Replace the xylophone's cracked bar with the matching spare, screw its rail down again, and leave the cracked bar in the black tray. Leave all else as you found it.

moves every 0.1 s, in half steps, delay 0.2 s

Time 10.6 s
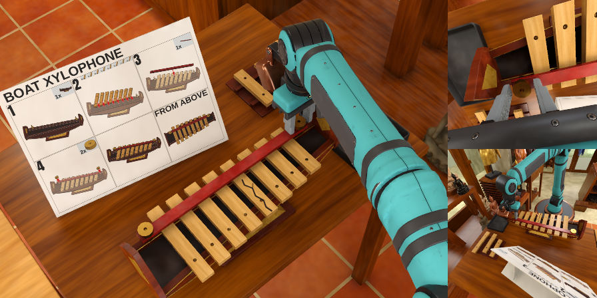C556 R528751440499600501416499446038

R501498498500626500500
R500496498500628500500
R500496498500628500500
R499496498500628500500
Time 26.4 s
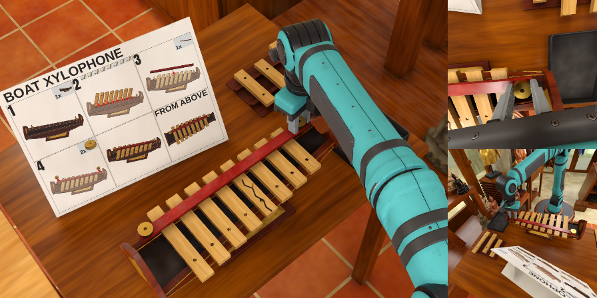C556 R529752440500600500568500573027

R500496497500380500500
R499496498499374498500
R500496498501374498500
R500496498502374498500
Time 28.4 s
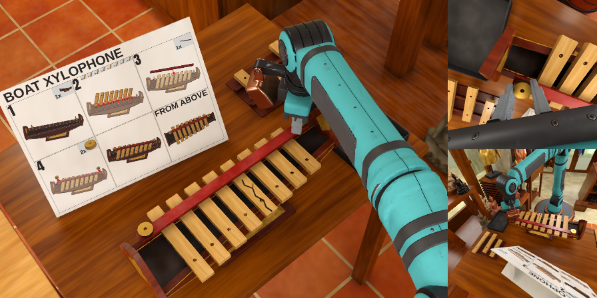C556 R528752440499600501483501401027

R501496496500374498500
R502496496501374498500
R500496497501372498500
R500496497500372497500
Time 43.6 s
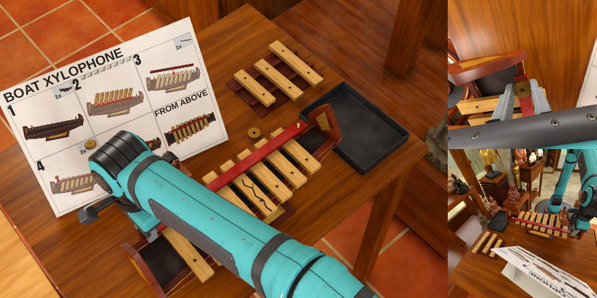C556 R453752380500600500426500567027

R504496500501368502500
R504496499500368502500
R504496500500368502500
R504496499500368502500
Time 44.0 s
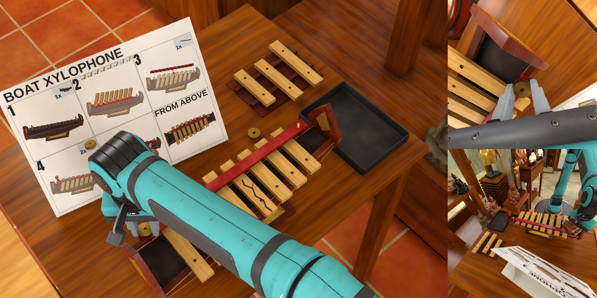C556 R453752379500600500401500489027

R504496500500368500500
R506496499500368500500
R506496500500368500500
R506496499500368500500
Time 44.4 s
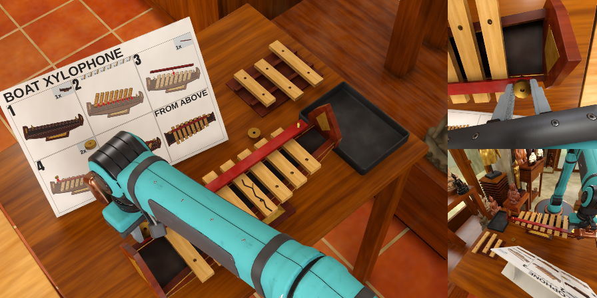C556 R453752379500600500441500419027

R506496500500368500500
R506496499500368500500
R506496501500368500500
R504496501500368500500
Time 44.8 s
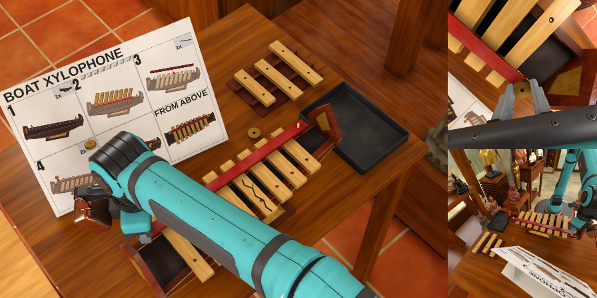C556 R453752379499600500521500402027

R504496500500368500500
R504496501501368499500
R504496502502368499500
R505496502502368499500
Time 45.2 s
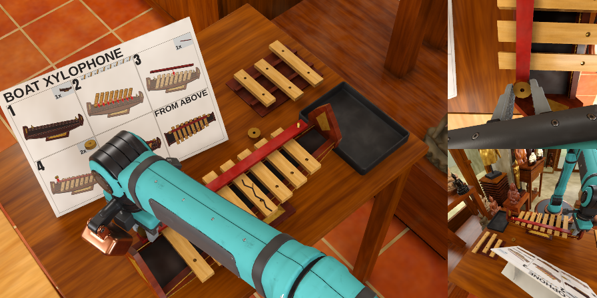C556 R453752379499600499586500450027

R505496503500368500500
R504494502502374500500
R504494503502414500500
R504496502502458501500
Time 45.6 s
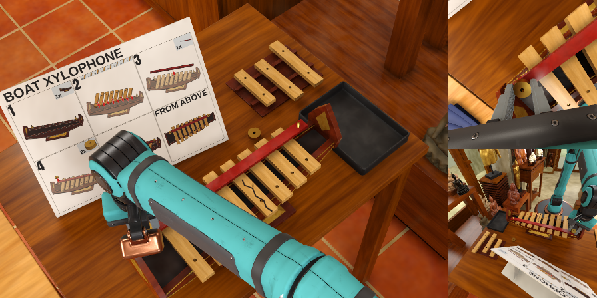C556 R453752379500600499595500530027

hold
hold
hold
R503498499500500500500
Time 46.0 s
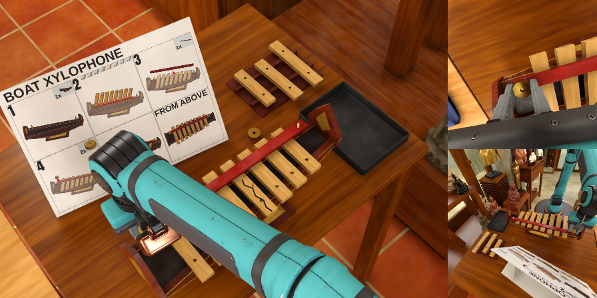C556 R453752379500600499583501556027

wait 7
R503498499500500500515
R503498499500500500511
hold
hold
R501496498500510500500
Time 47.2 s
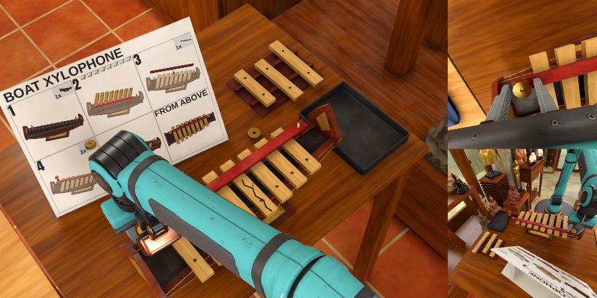C556 R453752379500600499583500556042

R503496499502546501500
R503496502502584501500
R504496502500612500500
R502496501499622502500
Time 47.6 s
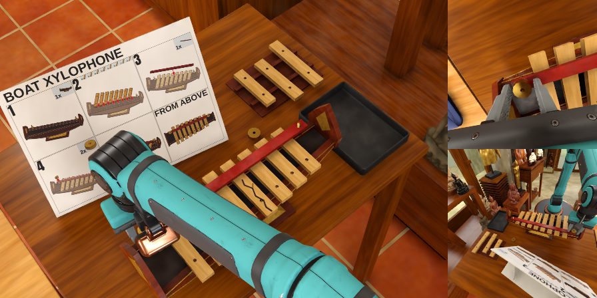C556 R453752379500600499585500553038

R502496500500626502500
R504496500500626502500
R504496499498626500500
R502498499498626501500
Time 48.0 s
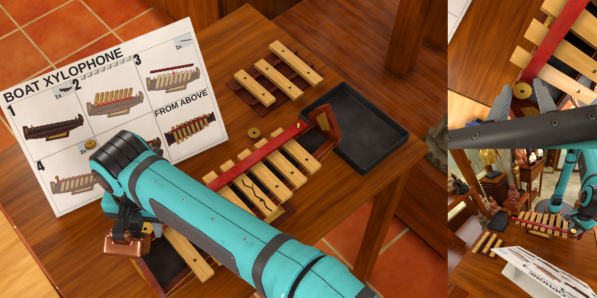C556 R453752379499600500597501477038

R502498499500628500500
R501498499501628501500
R501498498502628501500
R501496498499626502500
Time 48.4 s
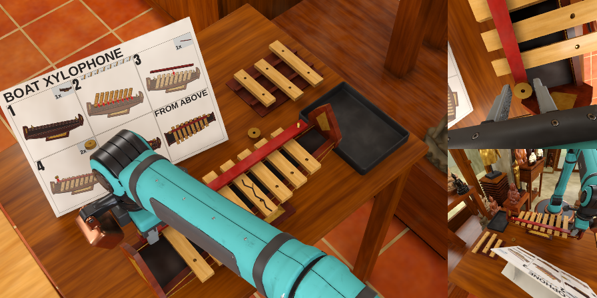C556 R453752379499600500551500414038

R500496500500626502500
R502496500500626502500
R504498499500628500500
R504498498500628500500
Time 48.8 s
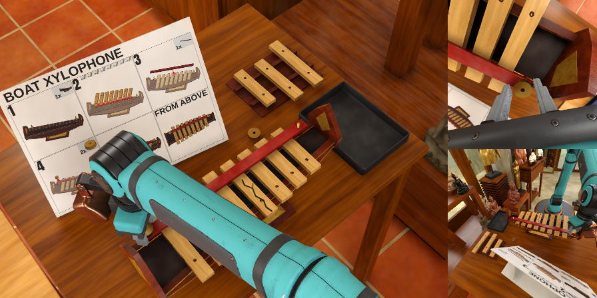C556 R453751379499600501473500404038

R503498500500626500500
R503498500500626500500
R503498499500626500500
R502498499500628500500
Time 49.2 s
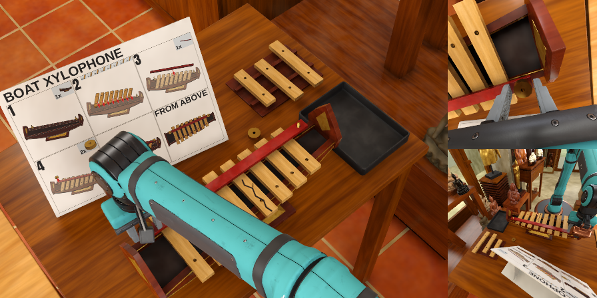C556 R453752379500600501412500453038

R502496500500628500500
R502496500500626500500
R502496499500626500500
R503498498500626500500
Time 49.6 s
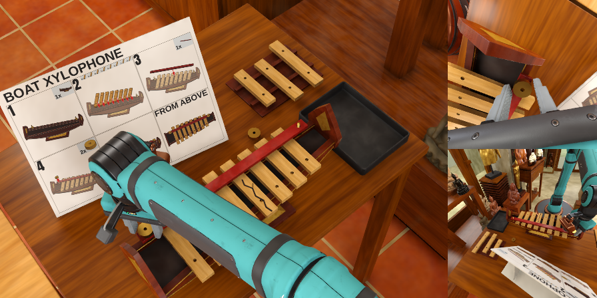C556 R453752380500600501405500531038

R503498497500628500500
R503498500500628500500
R502498501499626502500
R502498500500598502500
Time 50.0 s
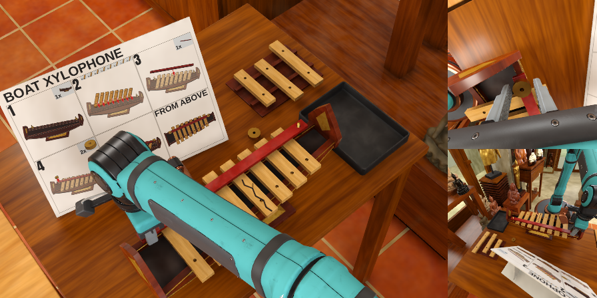C556 R453752380501600501456500590038

R502496500500556500485
hold
hold
hold
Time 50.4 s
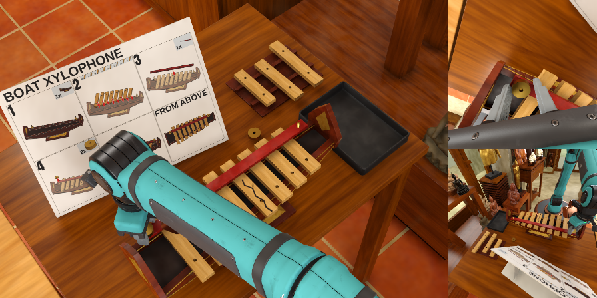C556 R453752380500600500518500598029

hold
R502498500500470500495
R504498499500428500500
R504498499500390500500
R504496500500376500500
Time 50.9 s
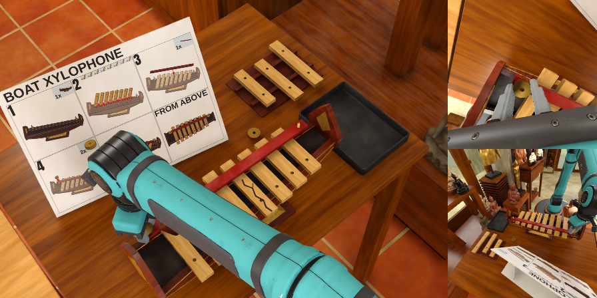C556 R453752380501600500516500599027

R504496499500372500500
R503496499500372500500
R504496498500372500500
R504496498500372500500
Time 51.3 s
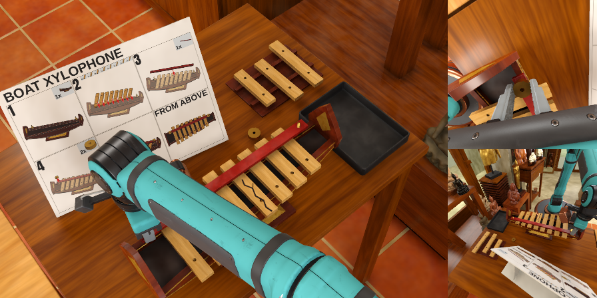C556 R453752380500600500447500585027

R503496498502372499500
R504496498502372499500
R504496499502372500500
R504496498500372500500
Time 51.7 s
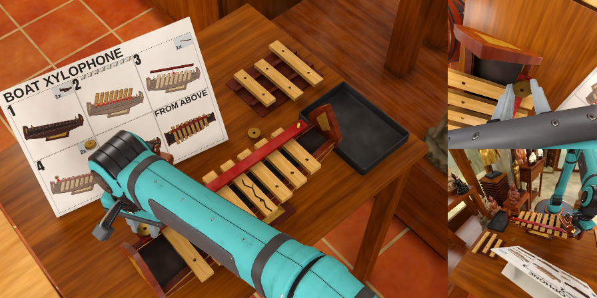C556 R453752380500600501402500520027

R505496497500372500500
R505496498500372500500
R507496497501372498500
R506496497501372499500
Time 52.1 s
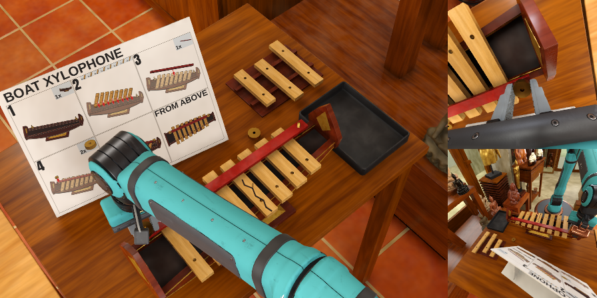C556 R453752380499600501418500443027

R506496498502372499500
R506496498499372498500
R506496499500372498500
R506496498500372498500
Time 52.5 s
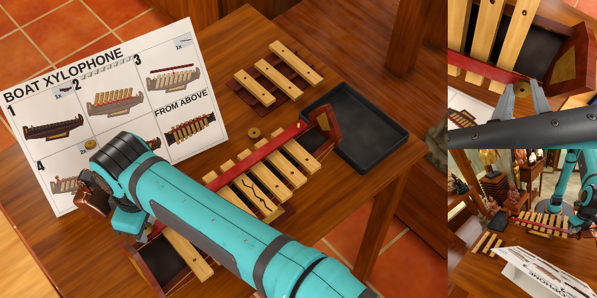C556 R453752379498600501484501401027

R506496499500372498500
R504496500501372498500
R506496499501372498500
R506496500501374499500
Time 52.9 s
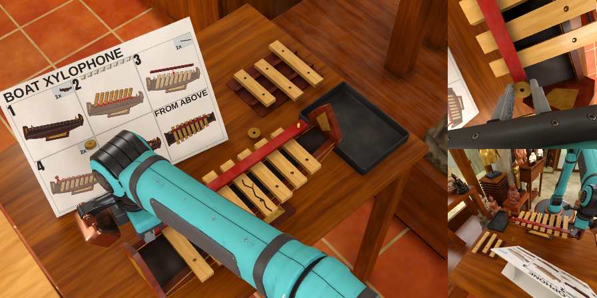C556 R453751379498600500560501420027

R505496501502374499500
R504496501502372499500
R504496501502372500500
R504494500502388500500
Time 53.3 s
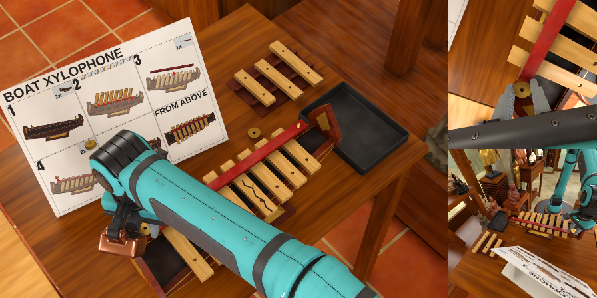C556 R453751379499600499599501487027

R504494501502430499500
hold
hold
hold
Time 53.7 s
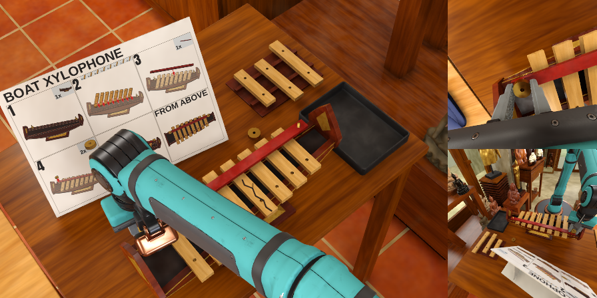C556 R453751379500600499585501553027

R503498499500500500500
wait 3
R503498499500500500515
R503498499500500500511
hold
R503496499500528500500
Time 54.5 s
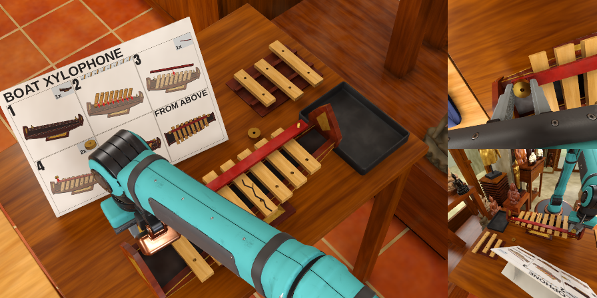C556 R453751379500600499583501555036

R503496499502572501500
R503496499502608501500
R503496499500624500500
R502498500500626502500
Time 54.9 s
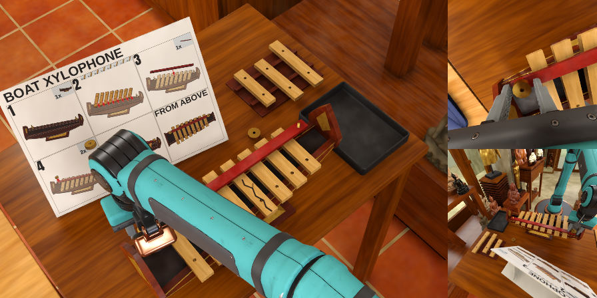C556 R453751380500600499592500540038

R502498500500626502500
R504498499500626502500
R502496499498628501500
R502498499498628501500
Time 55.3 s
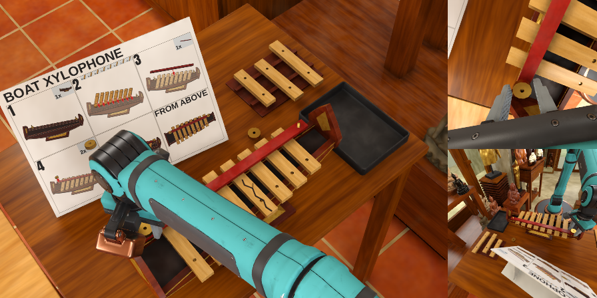C556 R453751380499600500593501463038

R501498501499626501500
R503498499502626501500
R503496499502626501500
R502498498500628500500
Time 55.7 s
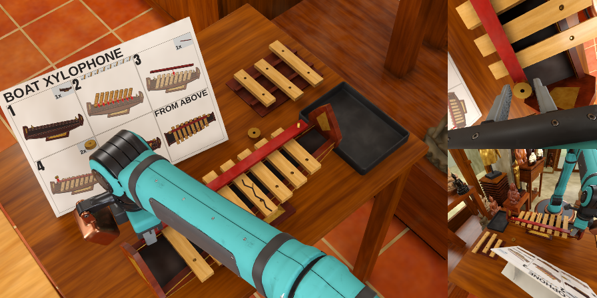C556 R453752379499600500538500407038

R502498500500628502500
R502498502500628502500
R503496501501626502500
R503496500500626500500
